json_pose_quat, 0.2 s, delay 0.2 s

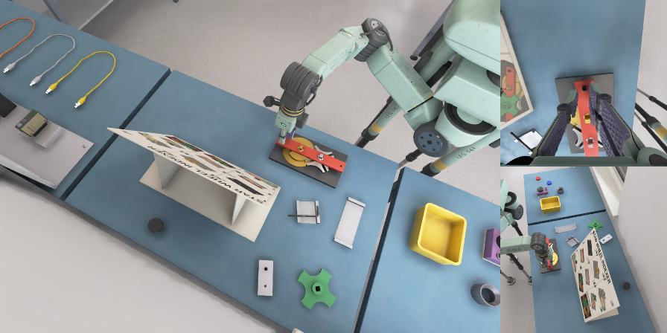R 484 -383 76, 1 1 -100, -100 -7 -1, 18. Base. Camera 891 -232 776, -33 -23 -92, -60 80 2
{"arm": {"position": [0.484, -0.383, 0.076], "rotation": [0.004, -0.732, 0.681, -0.001], "gripper": 0.018}, "base": [0.000, 0.000, 0.000]}

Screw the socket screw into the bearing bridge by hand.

{"arm": {"position": [0.507, -0.365, 0.076], "rotation": [0.004, -0.749, 0.663, 0.000]}, "base": [-0.002, 0.007, -0.045]}
